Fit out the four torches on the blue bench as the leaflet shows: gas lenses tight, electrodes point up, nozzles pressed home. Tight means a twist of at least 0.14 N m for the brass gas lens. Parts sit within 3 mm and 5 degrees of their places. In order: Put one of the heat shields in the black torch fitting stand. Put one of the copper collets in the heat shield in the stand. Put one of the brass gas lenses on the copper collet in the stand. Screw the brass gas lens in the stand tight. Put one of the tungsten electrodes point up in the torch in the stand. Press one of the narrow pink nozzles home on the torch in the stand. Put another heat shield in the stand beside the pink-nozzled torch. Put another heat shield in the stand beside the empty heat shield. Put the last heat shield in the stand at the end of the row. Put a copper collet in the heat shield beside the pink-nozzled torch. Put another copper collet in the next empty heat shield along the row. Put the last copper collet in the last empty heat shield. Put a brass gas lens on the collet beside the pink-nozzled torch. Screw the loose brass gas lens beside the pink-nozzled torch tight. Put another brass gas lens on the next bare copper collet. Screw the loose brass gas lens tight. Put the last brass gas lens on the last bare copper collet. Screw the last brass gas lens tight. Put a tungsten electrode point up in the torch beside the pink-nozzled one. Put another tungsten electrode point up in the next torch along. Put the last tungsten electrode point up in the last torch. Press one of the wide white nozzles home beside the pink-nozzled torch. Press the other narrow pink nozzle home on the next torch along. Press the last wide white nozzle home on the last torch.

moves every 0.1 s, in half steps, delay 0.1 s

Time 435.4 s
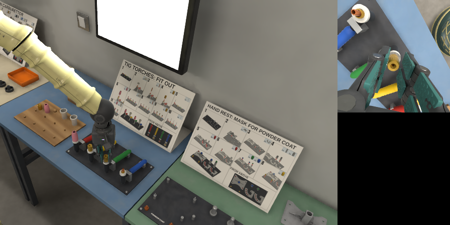C540 R459727443501600501400501494024e371586440

hold
R500500500
hold
hold
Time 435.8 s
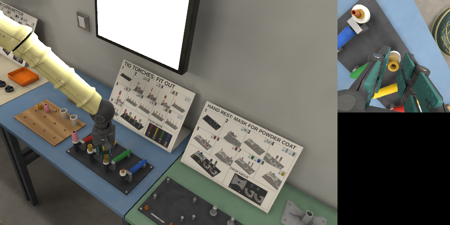C540 R459727443501600501400501494024e371586440

hold
hold
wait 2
R500500500500500500476
hold
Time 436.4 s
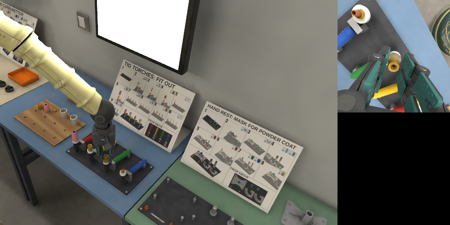C540 R459727443501600501400501494024e371586440

hold
R498498501
hold
hold
